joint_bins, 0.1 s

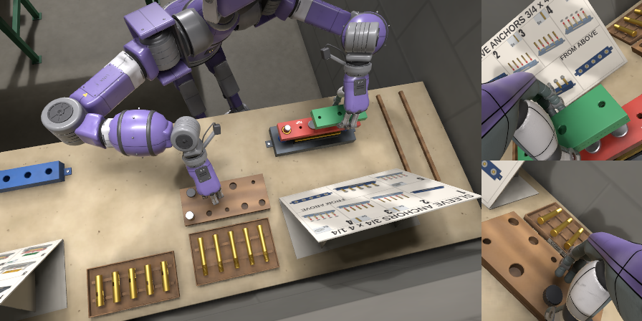R joints 141 78 -103 134 -119 76 -110, 468 -273 63, 0 0 -100, 99 -17 0, 43, tips 15 17 124, 24 76 125, 6 76 125, -10 40 66. L joints 106 43 -39 116 68 -101 34, 516 147 171, 0 1 -100, -92 38 0, 50, tips 16 -14 125, 24 -79 126, 6 -79 126, -10 -43 56. Torso joints 326. Base. Camera 657 -340 920, -23 21 -95, 56 82 4

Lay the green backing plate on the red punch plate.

129 128 129 128 129 129 127 115 128 128 128 128 128 128 128 128 128 128 128 128 133 127 122 132 130 129 136 93 128 128 128 128 128 128 128 128 128 128 128 128 126 128 128 128
